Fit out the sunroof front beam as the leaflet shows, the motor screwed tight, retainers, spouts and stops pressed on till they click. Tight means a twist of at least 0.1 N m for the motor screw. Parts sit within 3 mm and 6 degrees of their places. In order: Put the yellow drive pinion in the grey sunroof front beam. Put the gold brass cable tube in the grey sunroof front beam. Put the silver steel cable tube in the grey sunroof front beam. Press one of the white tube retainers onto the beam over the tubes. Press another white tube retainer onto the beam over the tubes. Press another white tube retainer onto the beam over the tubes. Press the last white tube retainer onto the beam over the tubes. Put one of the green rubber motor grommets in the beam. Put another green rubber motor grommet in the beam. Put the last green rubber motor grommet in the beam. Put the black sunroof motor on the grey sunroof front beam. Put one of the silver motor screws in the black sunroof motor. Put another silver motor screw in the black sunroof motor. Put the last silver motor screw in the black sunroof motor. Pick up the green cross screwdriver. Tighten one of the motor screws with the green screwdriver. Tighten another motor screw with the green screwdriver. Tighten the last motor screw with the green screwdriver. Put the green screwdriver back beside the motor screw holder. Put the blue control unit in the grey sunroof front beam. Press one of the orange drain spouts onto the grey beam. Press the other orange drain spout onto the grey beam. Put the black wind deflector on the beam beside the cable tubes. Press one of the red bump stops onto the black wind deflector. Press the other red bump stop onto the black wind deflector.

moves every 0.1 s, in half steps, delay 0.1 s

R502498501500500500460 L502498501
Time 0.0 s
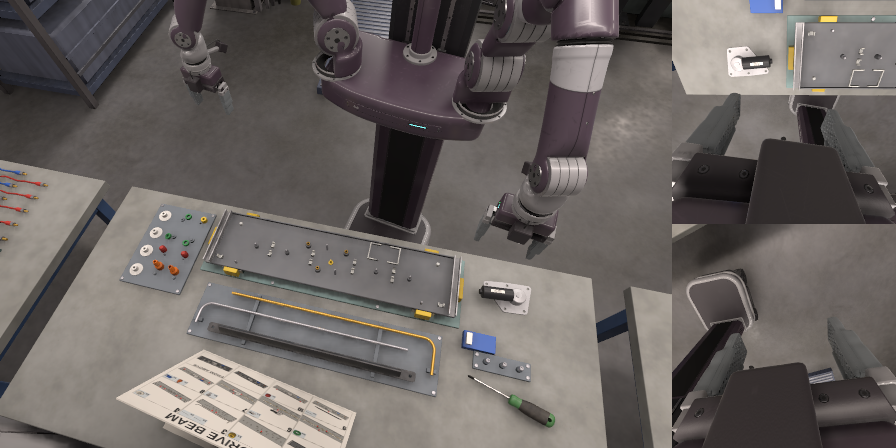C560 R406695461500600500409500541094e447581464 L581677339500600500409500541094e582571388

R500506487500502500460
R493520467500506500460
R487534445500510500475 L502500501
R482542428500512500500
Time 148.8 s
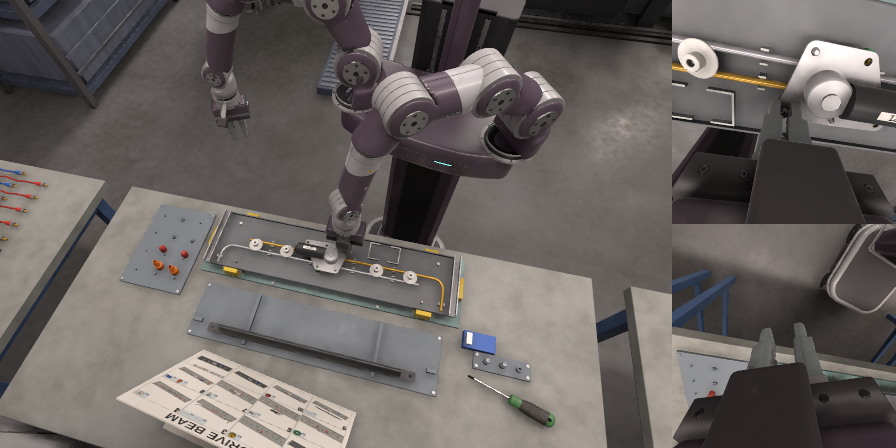C560 R421716452500600500598500518024e455597448 L500739367500600500403500523020e526618376

hold
hold
L505478496
L509452495500500500506
L531444479
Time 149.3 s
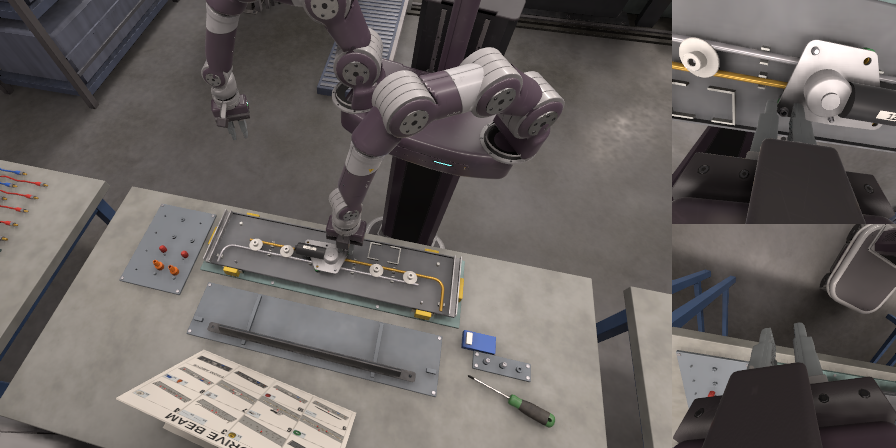C560 R421716452500600500598500518024e455597448 L500737367500600500403500523017e527616376

L558450457
L576468440
L586488435
L588498431
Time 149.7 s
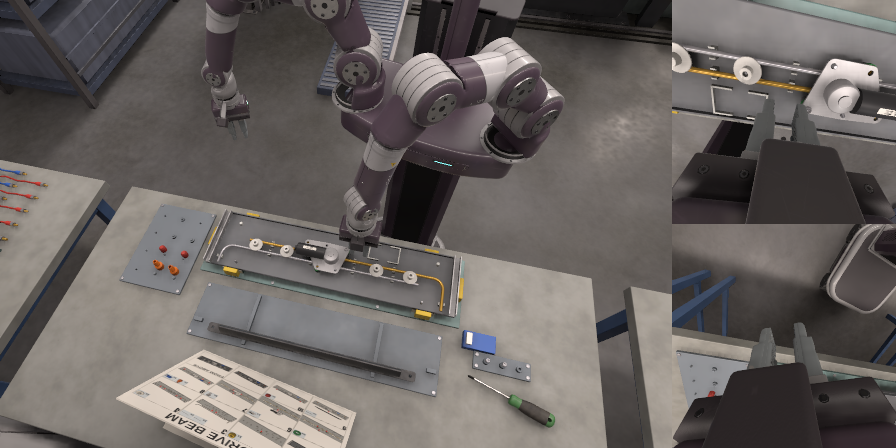C560 R421716452500600500598500518024e455597448 L511727359499600500403499523023e535605370

L587500433
L588500434
L590500433
L590500433
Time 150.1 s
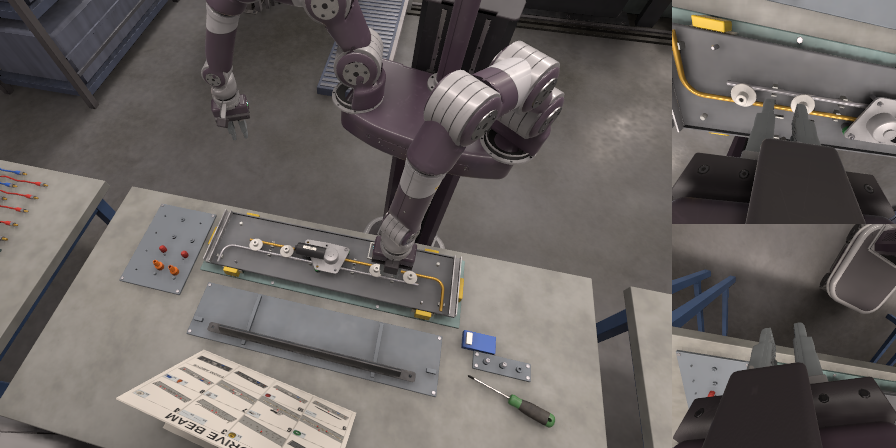C560 R421716452500600500598500518024e454597448 L530726343499600500403499523023e546603357

L590500433
L590500433
L588500431
L588498431
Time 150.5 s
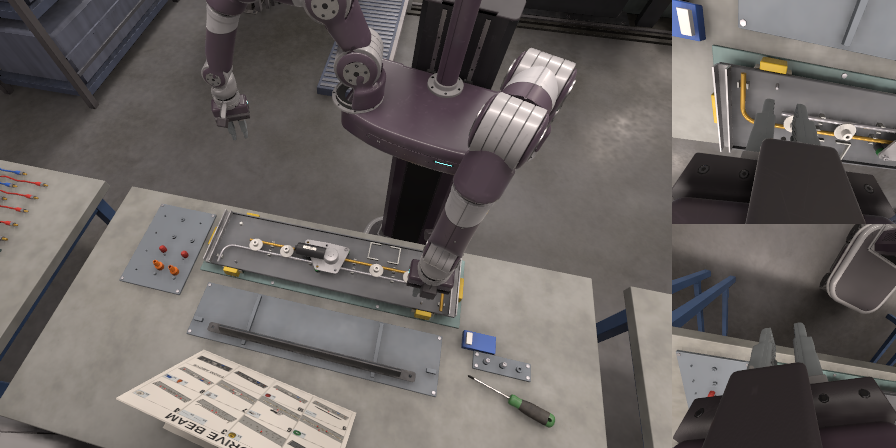C560 R421716452500600500598500518024e454597448 L549727329499600500403499523023e560603345

L590500433
L590500433500500500500
L590500433
L591500431
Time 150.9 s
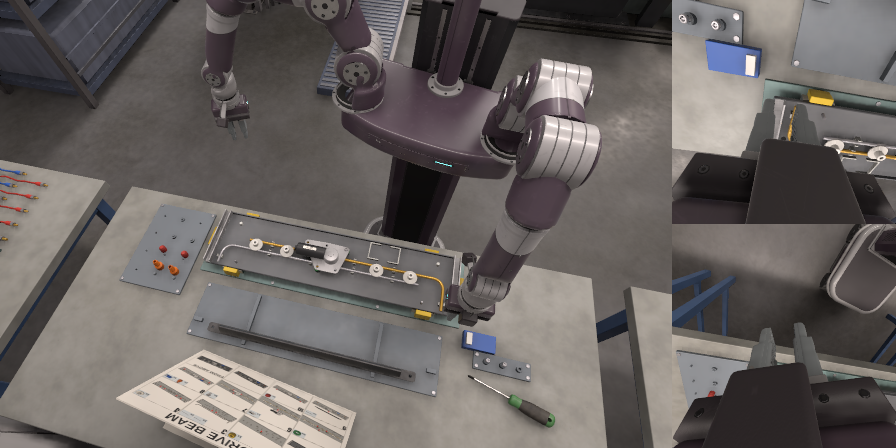C560 R421716452500600500598500518024e454597448 L568726313499600501403499523023e576604336

L590500433
L587508433
L584520436
L565540452
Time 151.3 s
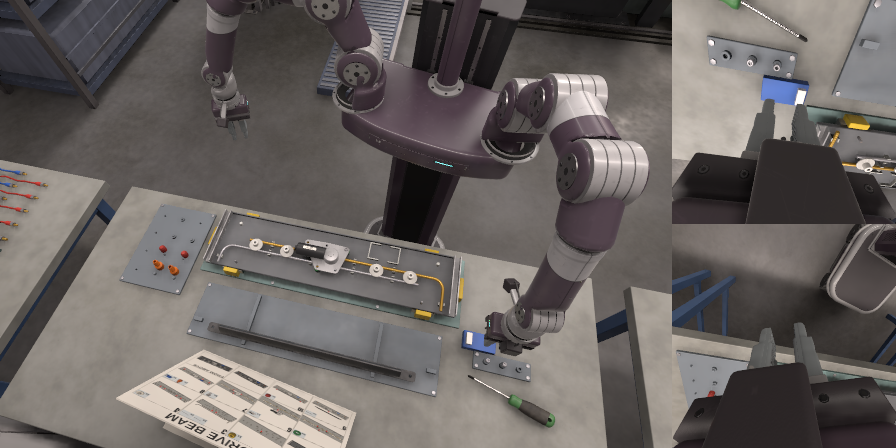C560 R421716452500600500598500518024e454597448 L587727298499600501403499524023e590609330

L539558472
L519556489
L507544498
L502526501
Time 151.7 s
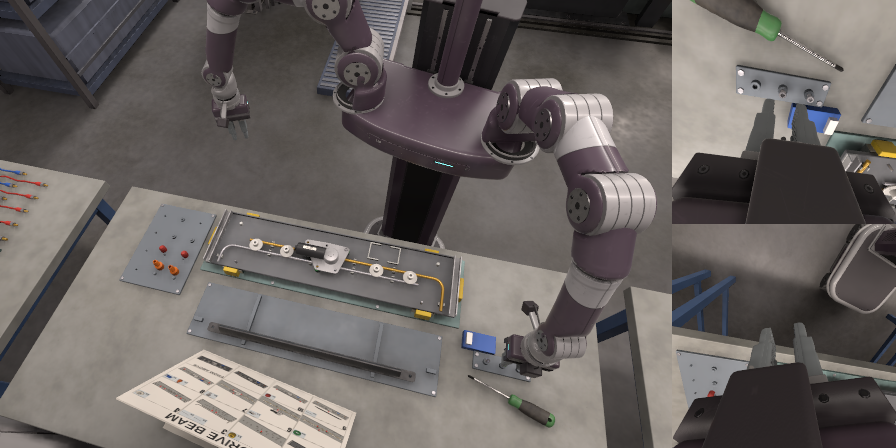C560 R422715452500600500598500518024e454597448 L596738291499600501403499524023e596621325

hold
hold
L502518501
L502536501498500499500
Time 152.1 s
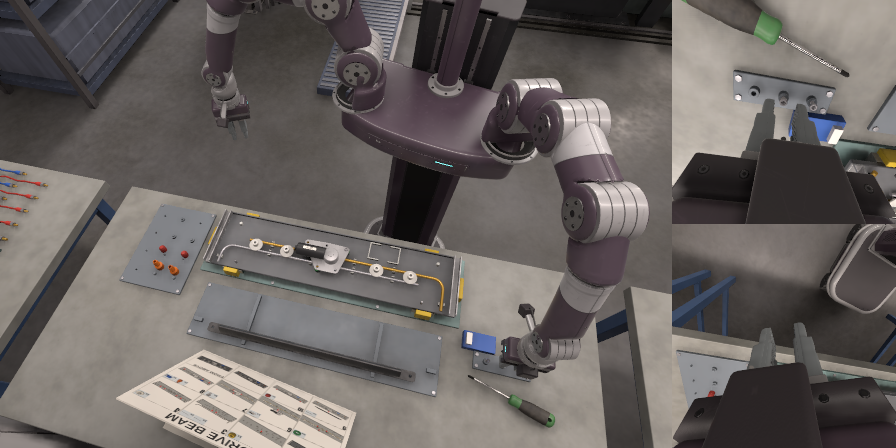C560 R421716452500600500598500518024e454597448 L596741291500600500403499524023e596624325

L502536501
L502526501
L503514502500500500500
hold
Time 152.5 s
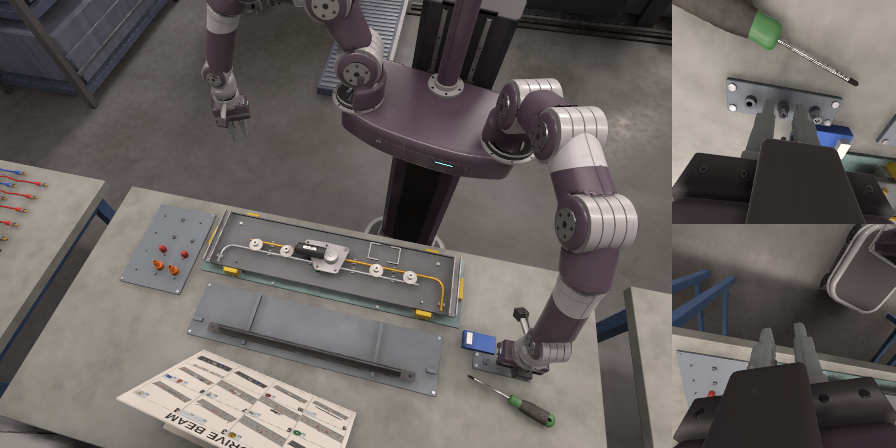C560 R421716452500600500598500518024e454597448 L596749291500600500403500524023e596630323

hold
L500498503500500500477
hold
L500500500
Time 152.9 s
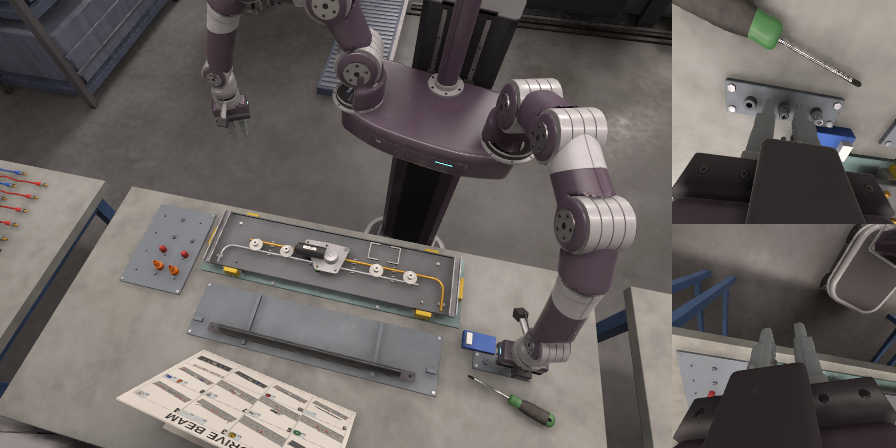C560 R421716452500600500598500518024e454597448 L597749291500600500403500523014e596631323

hold
hold
hold
L502474501
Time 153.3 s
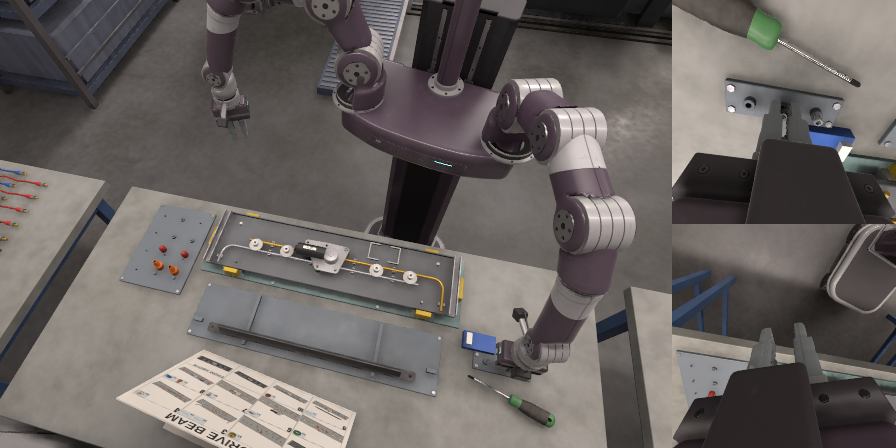C560 R421716452500600500598500518024e454597448 L596749291500600500403500523010e596631323

L502446501
L502420501
L496406505
L475408516
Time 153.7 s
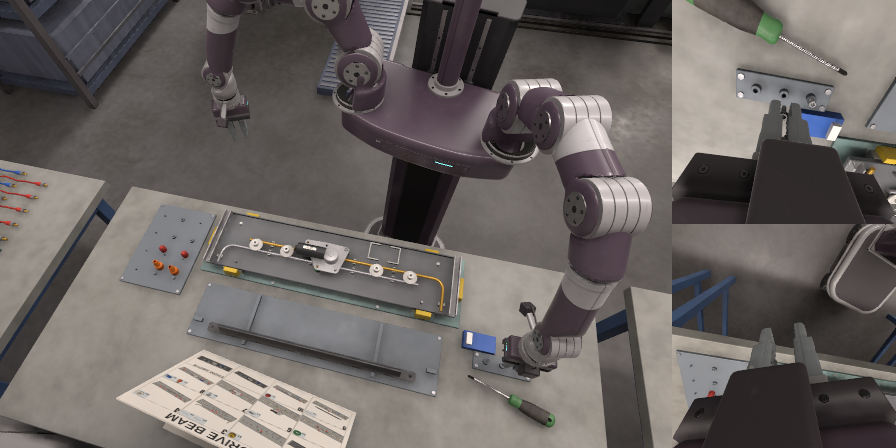C560 R421716452500600500598500518024e454597448 L596736291500600500403500524010e596621325

L450426529
L427456540
L412482549
L407496552
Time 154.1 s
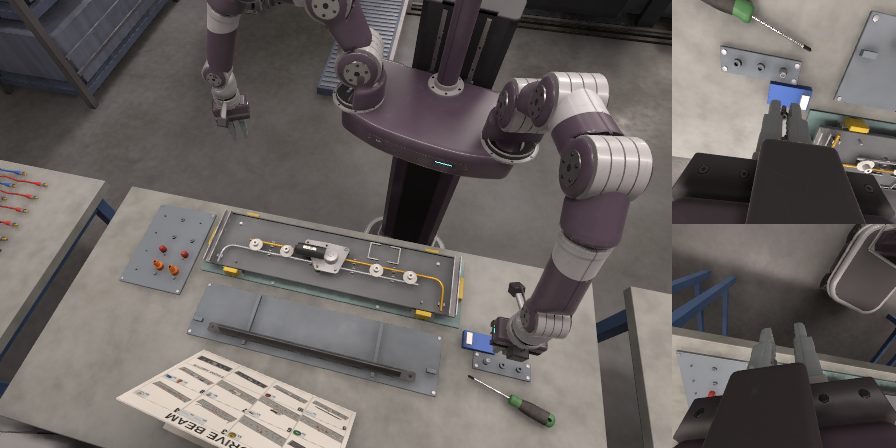C560 R421716452500600500598500518024e454597448 L584723298501600500403501523010e589607332

L406498554
L406498554
L406500554
L406498554
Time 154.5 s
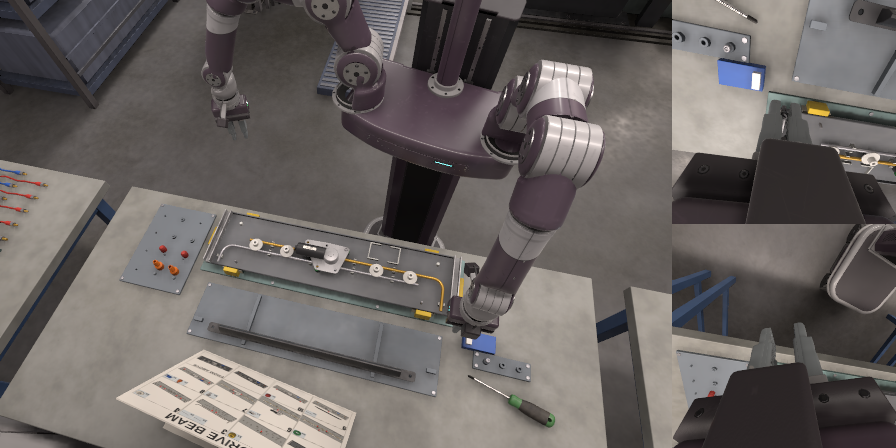C560 R421716452500600500598500518024e454597448 L563723309501600500403501523010e574604337

L406498554
L407500555
L407500555
L407500552
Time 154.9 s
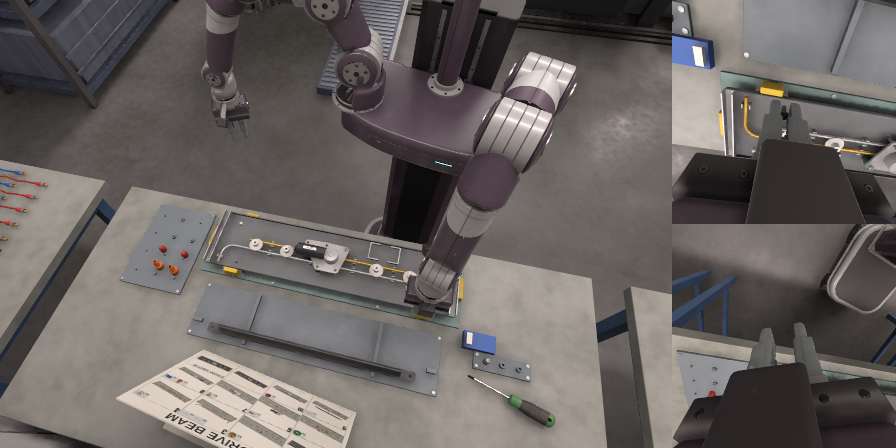C560 R421716452500600500598500518024e454597448 L541723321501600500403501524010e560603344

L407498552
L407498555
L406498554499500502500
L406500554
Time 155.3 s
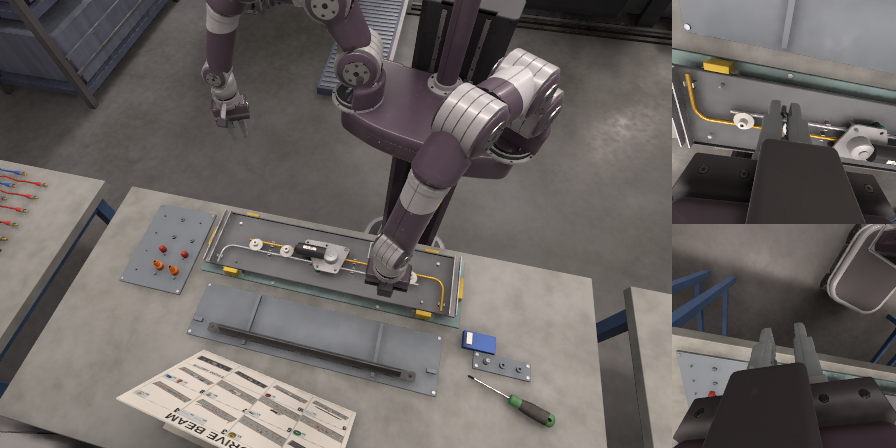C560 R421716452500600500598500518024e454597448 L521723332501600500403501523010e547605353

L407500552
L406500554
L407500552
L407500552
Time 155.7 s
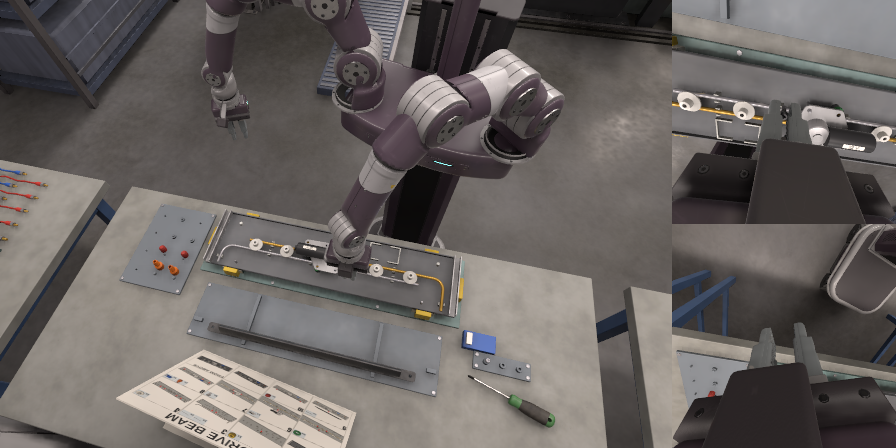C560 R421716452500600500598500518024e455597448 L499723343501600500403501524010e535609363

L414506550
L434528540
L454546527
L476544515
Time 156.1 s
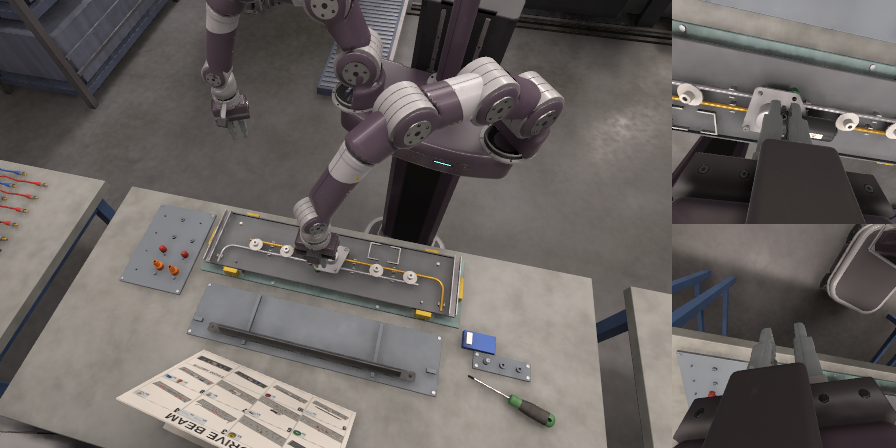C560 R421716452500600500598500518024e455597448 L483727353501600500403501524010e527618370

L494532505
L502518501
hold
hold
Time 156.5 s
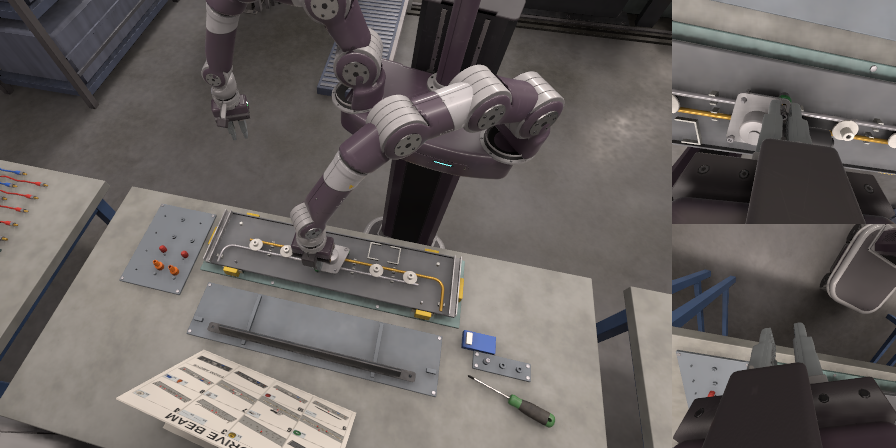C560 R421716452500600500598500518024e455597448 L480734354500600500403500524010e524626371

hold
L502498504
L501500506
L502504504
L503508502
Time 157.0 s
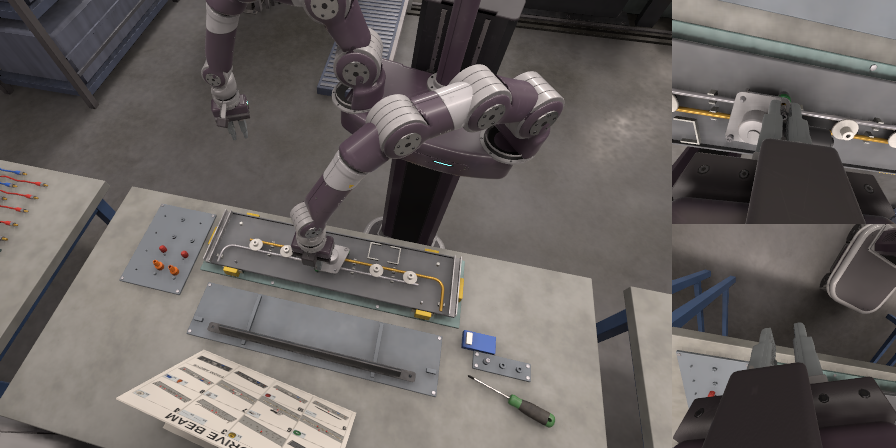C560 R421716452500600500598500518024e455597448 L480734354500600500403500523010e524626371

L503508502
L502506501
L503504500
hold
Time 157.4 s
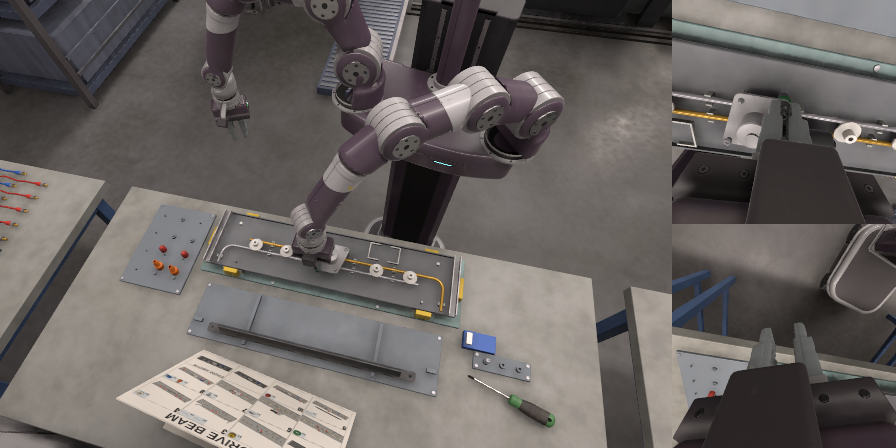C560 R421716452500600500598500518024e455597448 L480736354500600500403500524010e524627371

L504500501
L503500502
hold
hold
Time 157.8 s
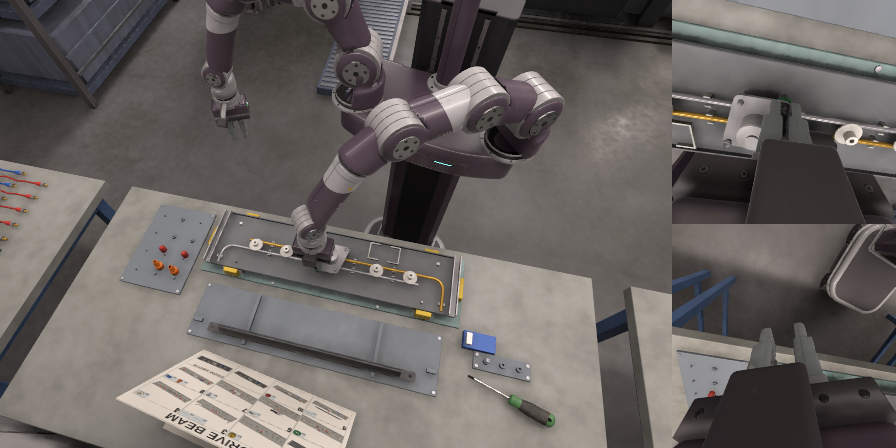C560 R421716452500600500598500518024e455597448 L480736354500600500403500524010e523628371

L502500501
hold
L502500501
L503500500
hold
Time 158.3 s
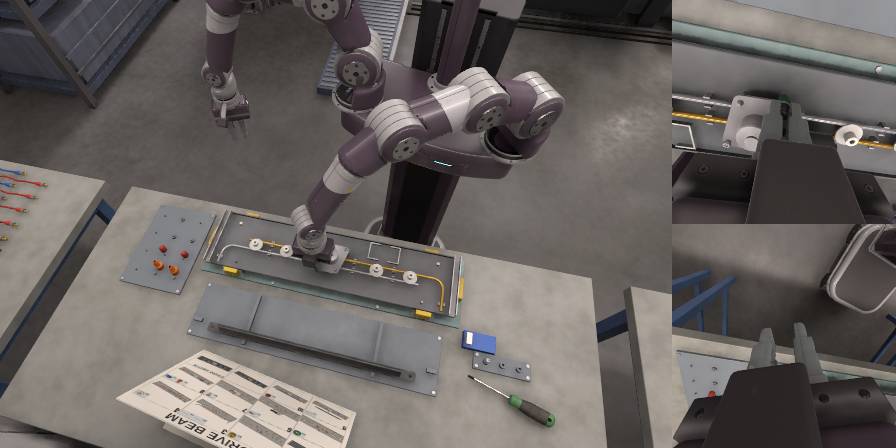C560 R421716452500600500598500518024e455597448 L480737354500600500403500524010e523628371

L503504502
L503508502
L502506501
L502502501
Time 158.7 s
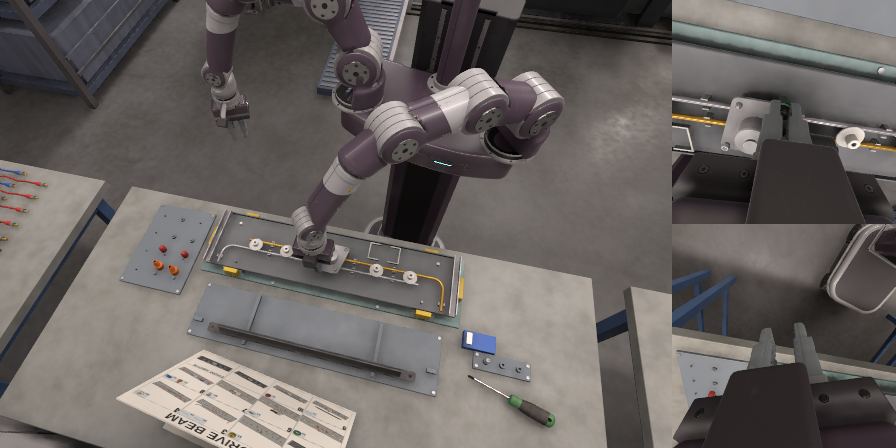C560 R421716452500600500598500518024e455597448 L480738354500600500403500524010e523629371

hold
hold
L502500501500500500510
L502500501500500500507
hold
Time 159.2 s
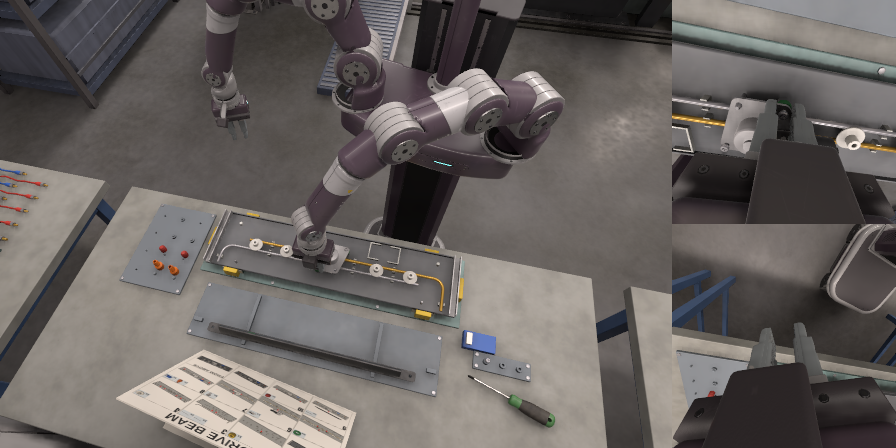C560 R421716452500600500598500518024e455597448 L480738354501600500403501524019e523630371

hold
L506484499
L510456497
L527442488500498500506
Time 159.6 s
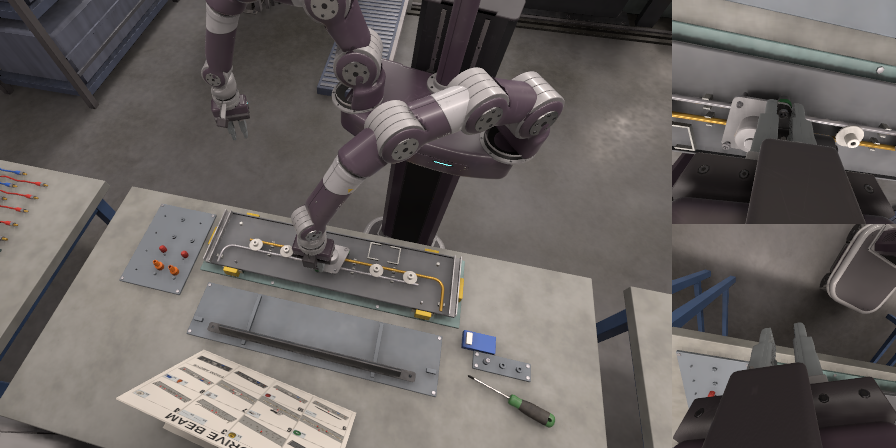C560 R421716452500600500598500518024e455597448 L481736354500600500403500524017e523629371

L558446471
L581462457
L593482451
L597496449
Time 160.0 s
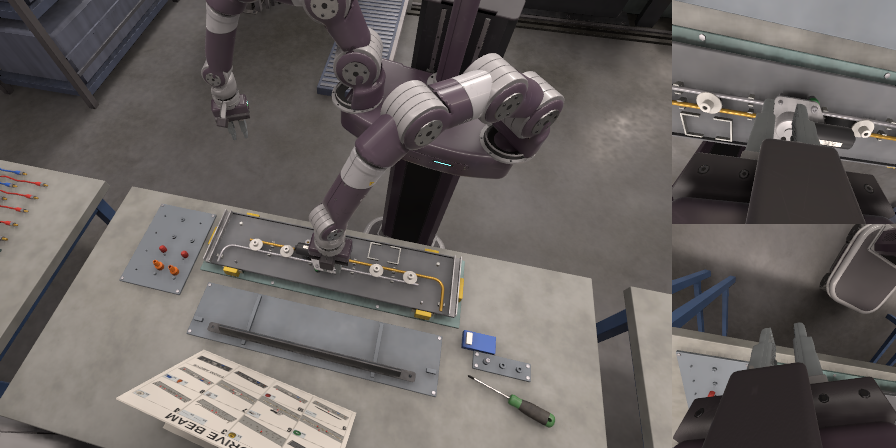C560 R421716452500600500598500518024e455597448 L494727347500600500403500523023e530615367

L599498447
L597498449
L599498447
Re501502498 L599498447e546484450
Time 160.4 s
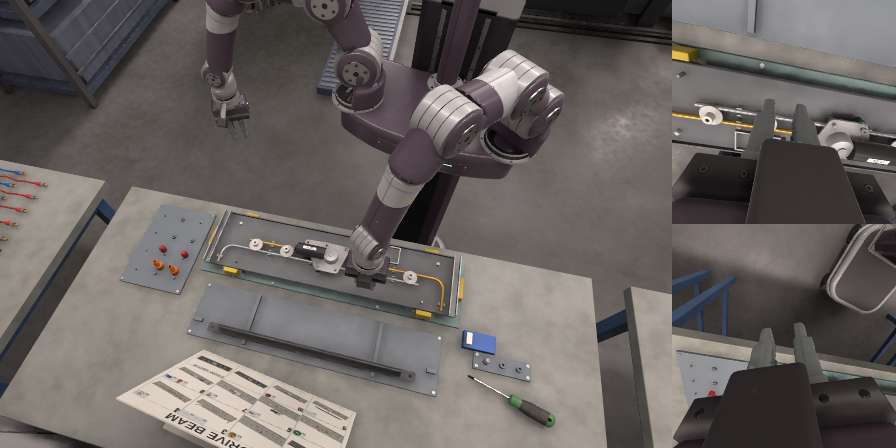C560 R421716452500600500598500518024e454597448 L515727335500600500403500523023e540609358

L599498447
L599500447500502500500
L599500447
L600498448
